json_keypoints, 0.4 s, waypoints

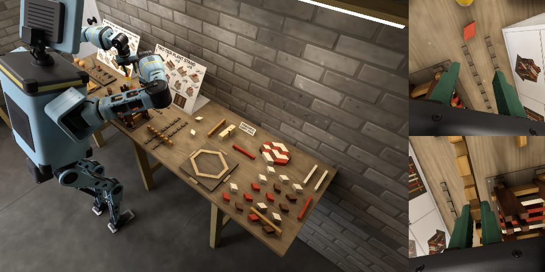R 459 -181 187, 0 -1 -100, -100 -1 0, 12. L 507 77 176, 9 0 -100, 84 -54 8, 46. Base. Camera -210 -1157 1076, 50 45 -74, 66 -75 0
{"right": {"points": [459.0, -180.2, 307.3, 475.1, -181.0, 187.3, 443.4, -181.3, 187.3]}, "left": {"points": [495.3, 76.9, 295.4, 534.3, 59.2, 178.6, 479.1, 94.5, 173.3]}, "base": [0.0, 0.0, 0.000]}

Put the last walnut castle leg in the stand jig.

{"right": {"points": [433.6, -93.6, 341.7, 444.1, -94.5, 221.8, 424.1, -94.7, 221.7]}, "left": {"points": [556.4, 106.1, 276.6, 591.0, 102.6, 157.1, 525.5, 108.9, 156.1]}, "base": [0.0, -0.2, 0.000]}
